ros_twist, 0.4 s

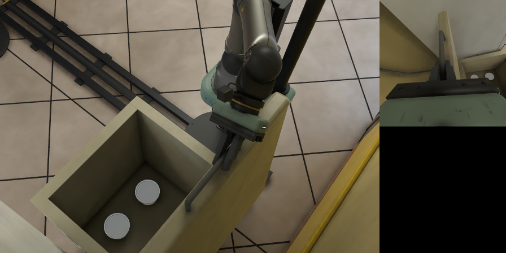R 555 257 1461, 79 20 -58, 0 -94 -33, 14. Camera 876 381 2284, -37 -25 -89, -62 78 4

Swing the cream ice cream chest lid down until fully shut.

twist: {linear: {x: 0.001, y: -0.239, z: -0.042}, angular: {x: 0.32, y: -0.01, z: 0.01}}
gripper: {position: 0.010}
